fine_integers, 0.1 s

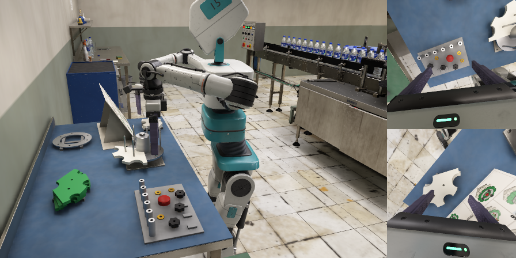R 428 -365 133, 0 1 -100, 68 73 0, 110. L 360 388 255, 0 -1 -100, 0 -100 1, 128. Base. Camera 324 1375 699, -9 -92 -37, -100 10 1
42786,-36549,13337,-11483,-29179,-94,11010,35957,38758,25519,31356,28,4,12800,0,0,0

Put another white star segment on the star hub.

41678,-42038,10437,-12382,-28846,31,11010,35961,38755,25492,31371,29,-2,12800,-14,0,2
